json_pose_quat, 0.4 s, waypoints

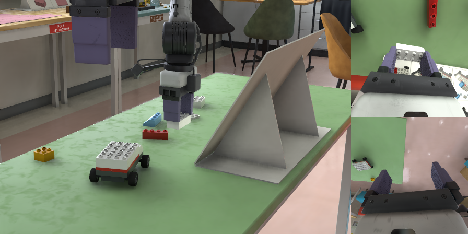R 401 -382 1045, 0 0 -100, 0 -100 0, 94. L 370 219 789, 0 0 -100, 25 97 0, 57. Base. Camera 602 -986 1151, -19 94 -29, 98 20 2
{"right": {"position": [0.401, -0.382, 1.045], "rotation": [0.001, 1.000, 0.000, 0.000], "gripper": 0.094}, "left": {"position": [0.370, 0.219, 0.789], "rotation": [0.001, 0.128, 0.992, 0.000], "gripper": 0.057}, "base": [0.000, 0.000, 0.000]}

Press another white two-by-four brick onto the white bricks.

{"right": {"position": [0.401, -0.382, 1.044]}, "left": {"position": [0.302, 0.073, 0.813], "rotation": [-0.002, 0.042, 0.999, -0.001], "gripper": 0.047}}
